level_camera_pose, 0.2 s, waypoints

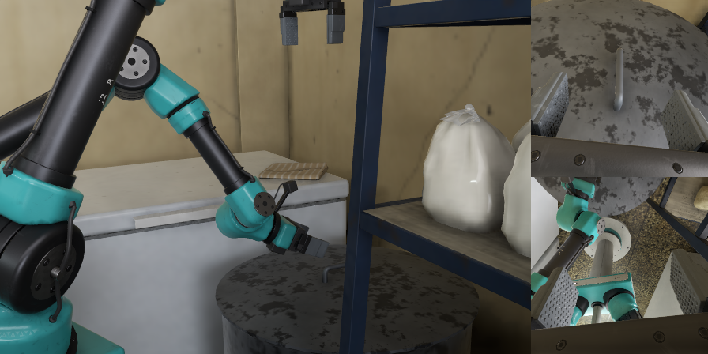R 87 -12 1126, 0 100 0, 75 0 -66, 94. L 90 435 1263, 84 43 34, 35 5 -93, 94. Camera 1261, -1 22 98, 100 3 0
R522497531500600500575500434094 L523609566584543534535505407094

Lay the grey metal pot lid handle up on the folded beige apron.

L523610564584541536540501408094
